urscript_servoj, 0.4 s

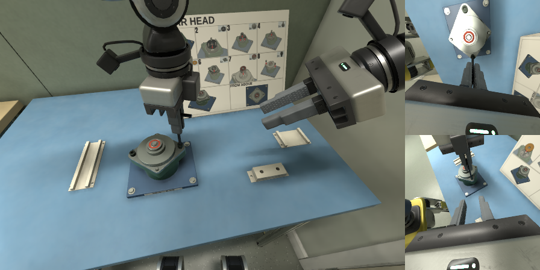R joints 138 73 -126 134 -47 45 143, 329 -117 206, 12 76 -64, 99 -16 0, 30. L joints 137 17 -124 112 131 -63 148, 355 48 152, 0 0 -100, 98 -21 0, 5. Torso joints 380. Base. Camera 118 -1 391, 66 0 -75, -1 -100 0
servoj([2.4072, 1.2744, -2.2076, 2.3312, -0.8142, 0.7819, 2.5007]) # right
rq_move(186) # right
servoj([2.3969, 0.2903, -2.1694, 1.9470, 2.2832, -1.1006, 2.5879]) # left
rq_move(243) # left
set_torso([0.380])
set_base([0.000, 0.000, 0.0000])

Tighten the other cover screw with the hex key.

servoj([2.4052, 1.2736, -2.2083, 2.3296, -0.8136, 0.7814, 2.4985]) # right
servoj([2.4008, 0.2761, -2.1906, 1.9535, 2.2812, -1.0710, 2.6746]) # left
rq_move(255) # left
set_base([0.000, 0.000, 0.0001])
